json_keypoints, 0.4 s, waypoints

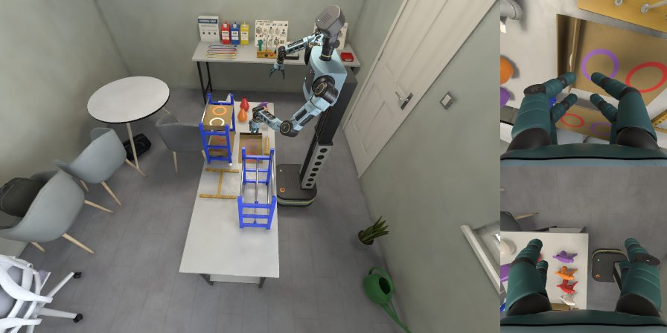R 252 -561 276, 8 -15 -99, -100 0 -8, 112, tips 19 -66 131, 19 66 131, -19 66 131, -19 -66 131. L 449 4 129, 15 -13 -98, -19 97 -15, 20, tips 18 18 131, 19 -18 131, -19 -17 131, -19 18 131. Base. Camera 452 1212 1262, 1 -60 -80, -100 -3 1
{"right": {"points": [242.7, -542.7, 393.8, 318.0, -560.6, 280.9, 186.7, -560.4, 270.2], "thumb": [18.6, -65.9, 131.1], "index": [18.6, 65.9, 131.1], "middle": [-18.6, 65.8, 131.2], "ring": [-18.6, -65.7, 131.2]}, "left": {"points": [430.5, 19.4, 246.6, 445.1, 23.6, 126.0, 452.5, -15.0, 132.1], "thumb": [18.3, 17.8, 131.1], "index": [18.6, -18.1, 130.9], "middle": [-18.6, -17.5, 130.8], "ring": [-18.6, 18.0, 131.0]}, "base": [0.0, 0.0, 0.000]}

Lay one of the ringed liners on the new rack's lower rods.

{"right": {"points": [242.5, -542.8, 393.8, 318.0, -560.6, 281.0, 186.7, -560.4, 270.1]}, "left": {"points": [423.5, -32.8, 223.3, 442.5, -11.8, 105.0, 445.0, -51.9, 105.1], "thumb": [18.3, 18.5, 130.6], "index": [18.6, -18.3, 131.0], "middle": [-18.6, -17.7, 130.9], "ring": [-18.6, 18.5, 131.0]}, "base": [0.4, 0.0, 0.000]}
